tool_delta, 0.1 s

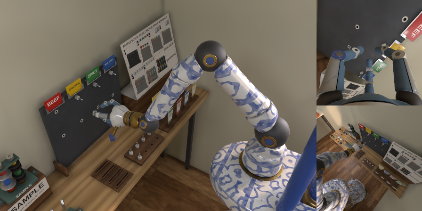R -238 804 891, -81 26 53, -22 -97 14, 32, tips 0 -24 147, 21 12 146, -21 12 147. Base. Camera 1088, 0 65 76, 100 0 0

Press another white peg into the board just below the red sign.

R493476491517500500502t500500500i501500500m500500500
